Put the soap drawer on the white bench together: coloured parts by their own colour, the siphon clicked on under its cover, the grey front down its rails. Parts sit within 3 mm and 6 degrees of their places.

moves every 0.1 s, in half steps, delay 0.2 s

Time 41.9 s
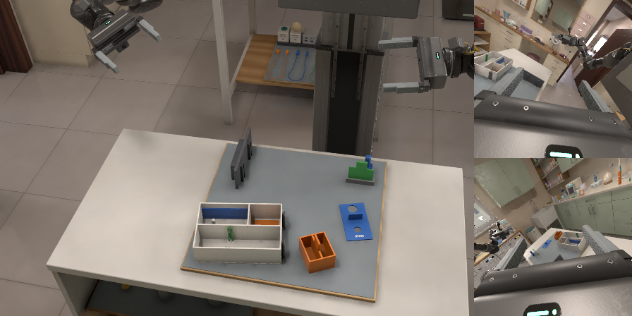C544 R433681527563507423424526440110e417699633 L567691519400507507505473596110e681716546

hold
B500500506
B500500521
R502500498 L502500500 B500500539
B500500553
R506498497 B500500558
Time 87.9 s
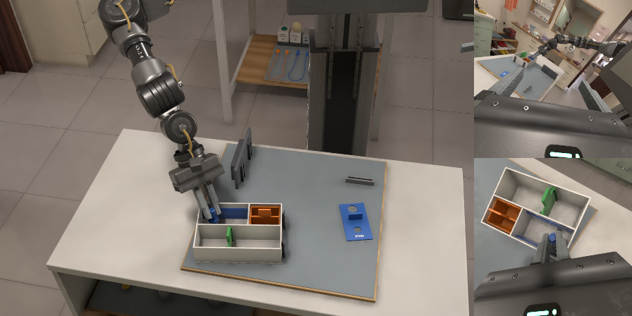C544 R471751466529584454416500446012e423671549 L615694515401507485484473595110e707703584

hold
hold
hold
R500500500
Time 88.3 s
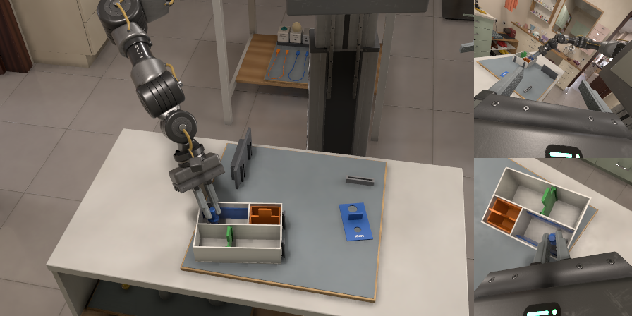C544 R472751466529584454416500446012e423671549 L615693515401507485484473595110e707703584

R500502500500500500514
hold
hold
hold
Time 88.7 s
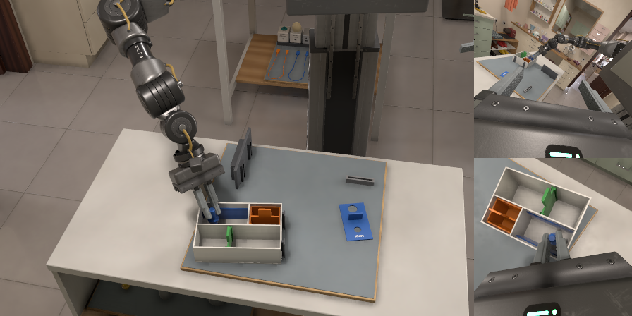C544 R471751466529584454416500446017e423671549 L615693515401507485484473595110e707703584

R500496500
R500474500
R502450500
R510426500500496500500
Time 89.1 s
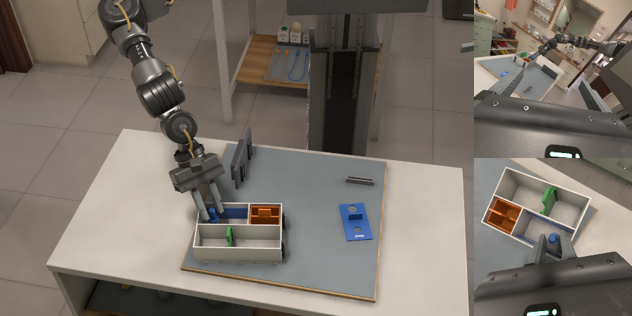C544 R472751466529584454416500446026e423671549 L615693515401507485484473595110e707703584

R527420501500488500500
R553444502500476500500
R580480504500466500500
R594504503502460502500
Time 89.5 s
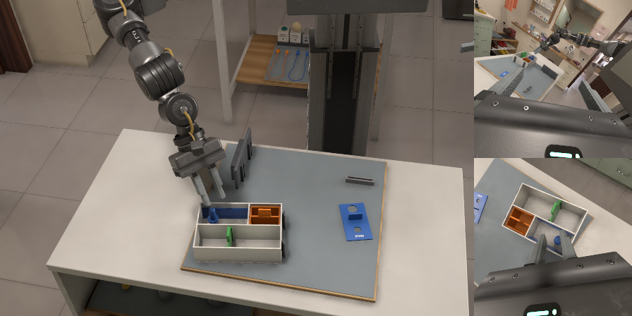C544 R475737466531584455418500442026e422666549 L615693515401507485484473595110e707703584

R598508502502458502500
R598506502500458502500e547496445
R598508504500458500500
R596506505500458500500
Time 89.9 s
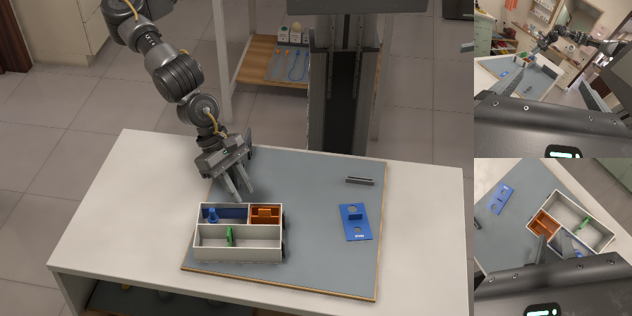C544 R492737467541585466436500423026e427665541 L615693515401507485484473595110e707703584

R594508505500458500500
R594506505500458500500
R594508505502460502500
R594508505500460502500
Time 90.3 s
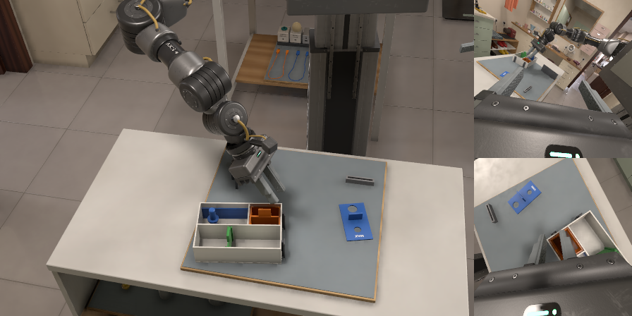C544 R510739467549585478460499408026e437665531 L615693515401507485484473595110e707703584

R594508505500460502500
R590506504500460500500
R584504505500462500500
R566504504500470500500
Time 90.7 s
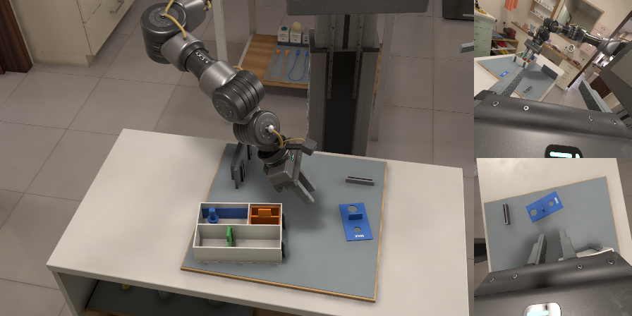C544 R529740468552585492486500401026e451665521 L615693515401507485484473595110e707703584

R547504503500478500500
R525502502
R508500501500496500500
R498500500
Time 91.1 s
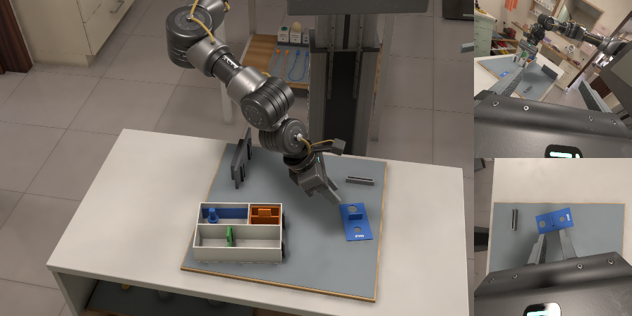C544 R541741469552585502505500400026e465664514 L616694515401507485484473595110e707703584

hold
hold
R513522502
R525542502
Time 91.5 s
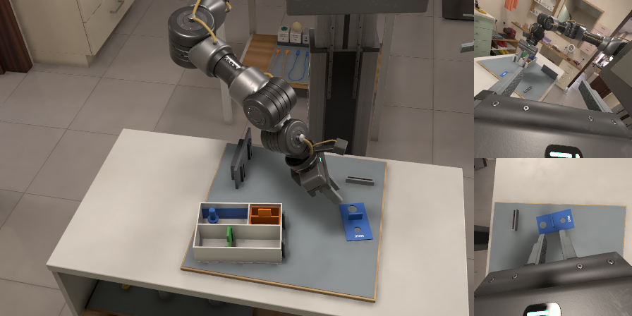C544 R541741469552585503505500400026e466664514 L615693515401507485484473595110e707703584

R533556504
R533556502
R535554502
R533552502
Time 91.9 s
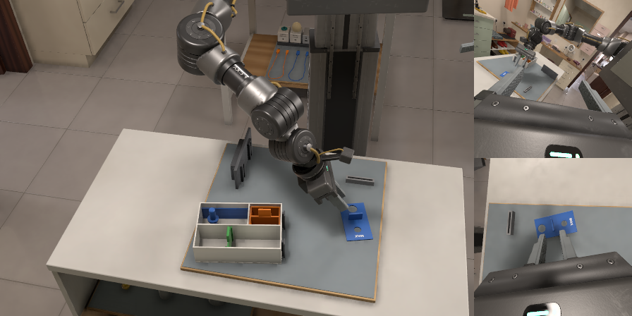C544 R545749470552585503505500400026e470668513 L615693515401507485484473595110e707703584

R529546501
R525542502
R514526501
hold
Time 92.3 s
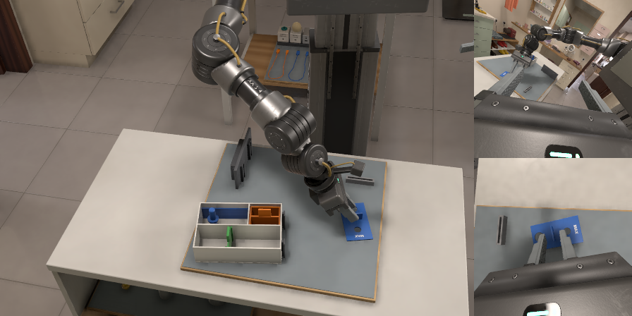C544 R551758470552585503505500400026e477674512 L615693515401507485484473595110e707703584

hold
R498498500500500500473
R500500498
hold
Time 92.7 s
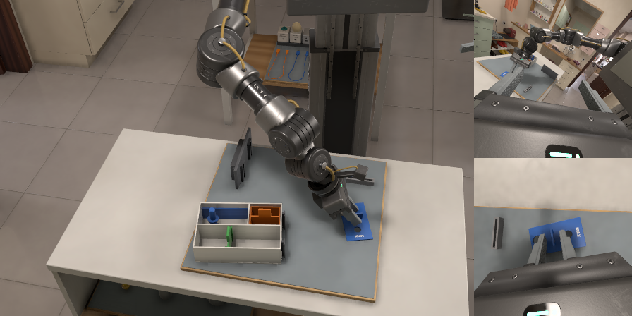C544 R553761470552585503505500400026e480677512 L615693515401507485484473595110e707703584

hold
hold
hold
hold
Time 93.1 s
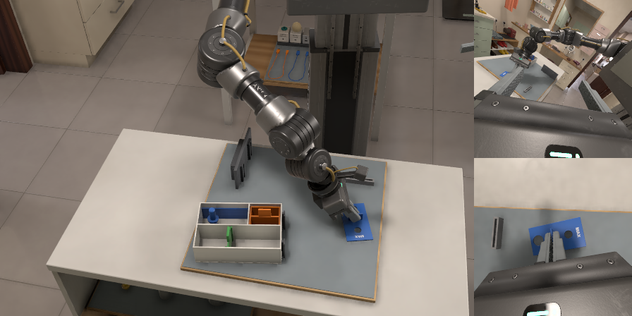C544 R553761470552585503505500400003e480677512 L615693515401507485484473595110e707703584

hold
R500476502
R500450502
R500416500
R496402501
R479400498500512500500
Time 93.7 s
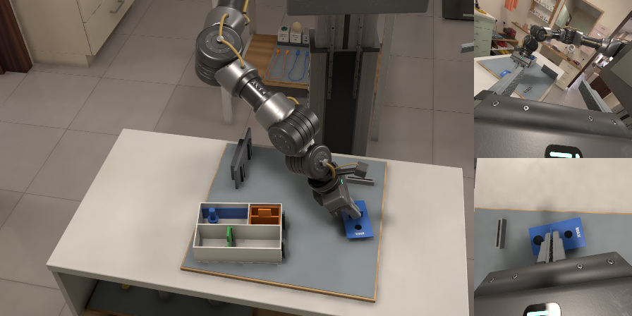C544 R553757470552585502505500400003e478674512 L615694515401507485484473595110e707703584

R459416497502526498500
R432446496502544498500
R414474495501558496500
R401494494501566496500
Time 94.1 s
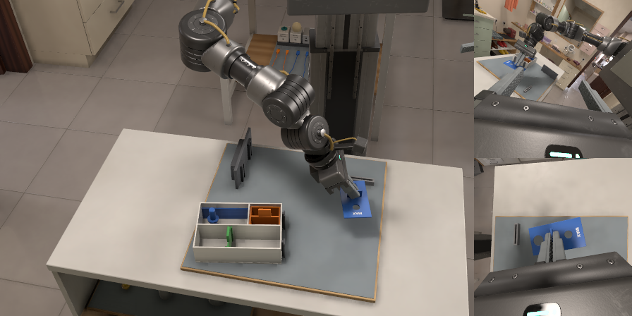C544 R550739469552585498497500400003e470665512 L616694515401507485484473595110e707703584

R397500492501570494500
R399500492499568496500
R397500494499570496500
R397500494499568496500
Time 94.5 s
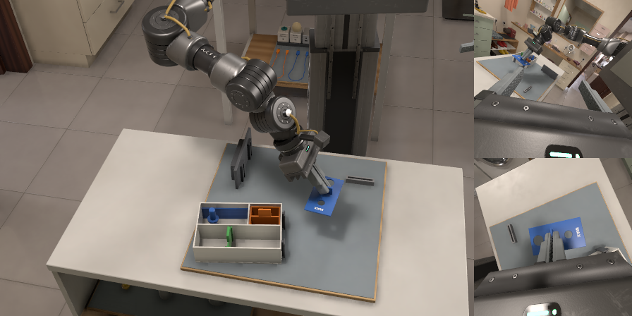C544 R532736468550584478458501409003e450667522 L615693515401507485484473595110e707703584

R393500495499568496500
R391500496497568496500
R389500496498570498500
R391500496498568498500
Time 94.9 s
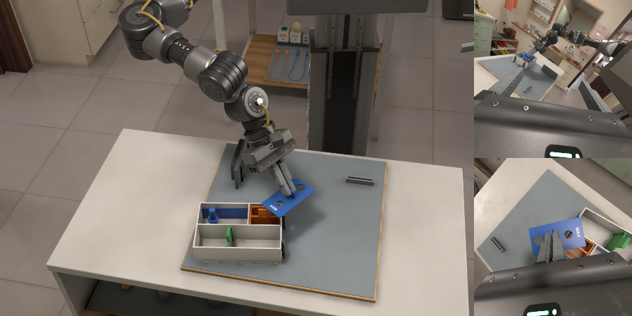C544 R512736467537583457422503437003e437669532 L615693515401507485484473595110e707703584

R394502497498568498500e472492527
R400508498498566498500
R413514500498560498500
R441526501498538498500
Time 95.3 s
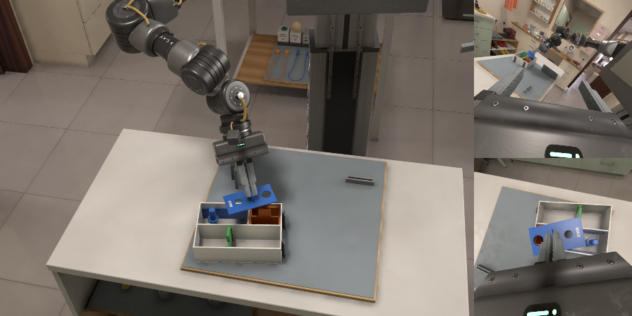C544 R491736466516581444403504478003e429669540 L615693515401507485484473595110e707703584

R469534500
R490528500500504500500
hold
hold
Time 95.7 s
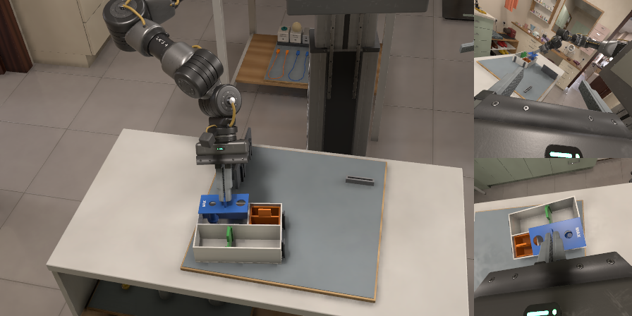C544 R479740466501580440400505505003e427671543 L615693515401507485484473595110e707703584

hold
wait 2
R500502500
R500506500
R500510502
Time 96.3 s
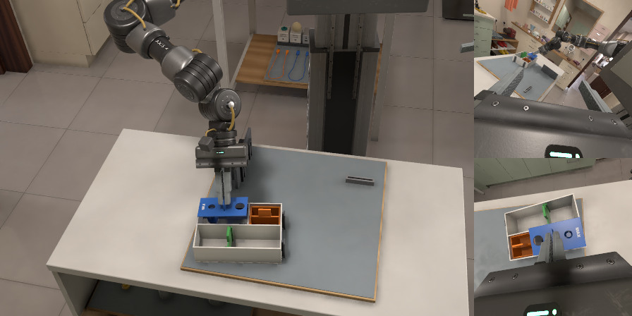C544 R478742466500580441400505506003e427672543 L615693515401507485484473595110e707703584

R500512502
R500512500
R502512498500498500500
R502510498
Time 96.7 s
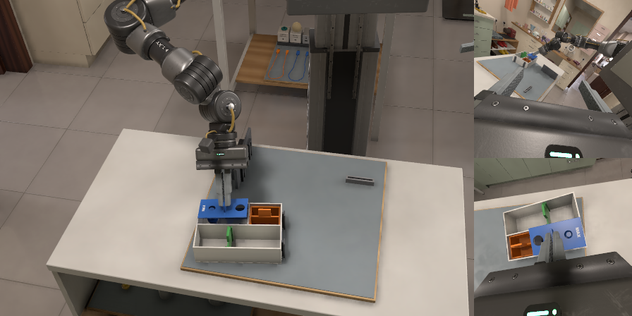C544 R479743466500580441400505506003e428673543 L615693515401507485484473595110e707703584

R502510500
R500510502
R499508504
R497508505502500500500
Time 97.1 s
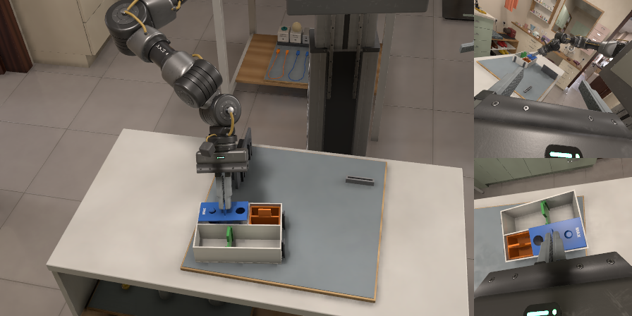C544 R479746466501580441400505505003e428674543 L615693515401507485484473595110e707703584

R498508502504500501500
R500510500509500504500
R502512500514500508500
R502510500514500508500
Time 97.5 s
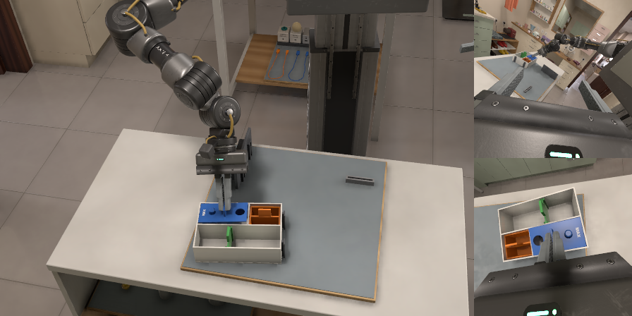C544 R478747466501581441400505505003e428675543 L615693515401507485484473595110e707703584

R502508500
R500508500
R500508500
R500508500
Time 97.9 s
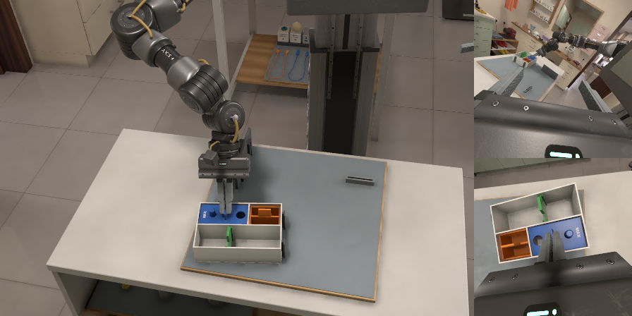C544 R479749466497585448400500506003e432674539 L615694515401507485484473595110e707703584

R500506500
hold
hold
hold
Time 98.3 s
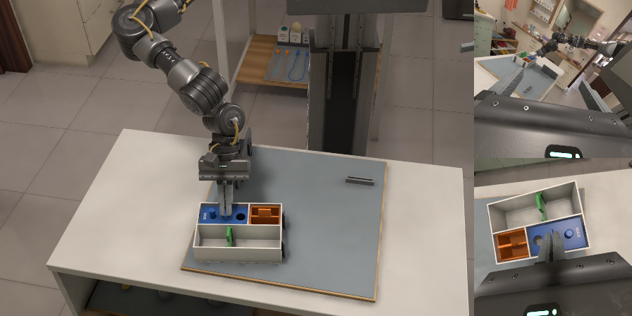C544 R478751466497585448400500505003e432675539 L615693515401507485484473595110e707703584

R500500500502500500514
R500500500502500500510
hold
hold
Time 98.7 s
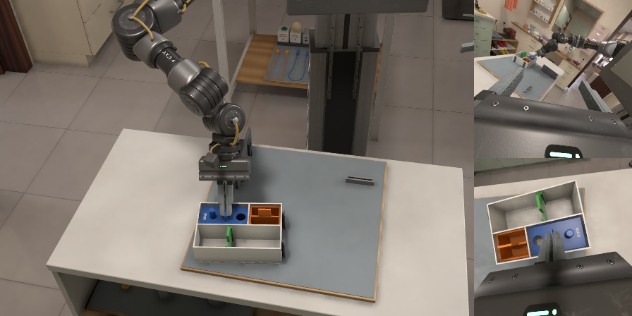C544 R479751466497585448400500505009e432675539 L615693515401507485484473595110e707703584

R500496500
R500478500
R500456502500500500513
R502430512502502500500
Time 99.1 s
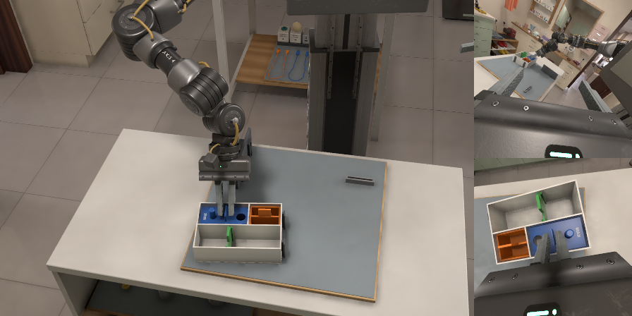C544 R479751466497586448400500505013e432675539 L615693515401507485484473595110e707703584

R506420531506504499500
R512438565514506499500e498446488
R518468596524508498500e501438486
R522490618530510497500e505428483
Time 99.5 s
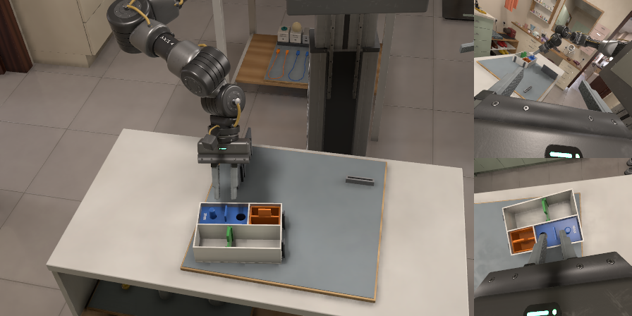C544 R479738470497586450400501507026e431669538 L615693515401507485484473595110e707703584

R522496622530512497500e507428482
R521498624530512497500e511424482
R521498624530512497500e517424483
R522498620530510497500e521426482
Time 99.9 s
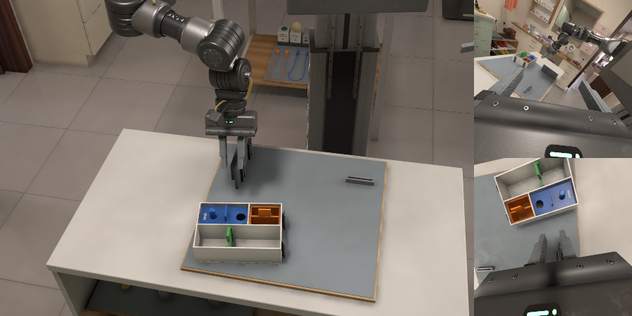C544 R483735491496594465401501513026e431657535 L615693515401507485484473595110e707703584

R520496610528510497500e521430484
R516496589524508498500e520450486
R510498563518506499500e513472492
R506500535e507492495
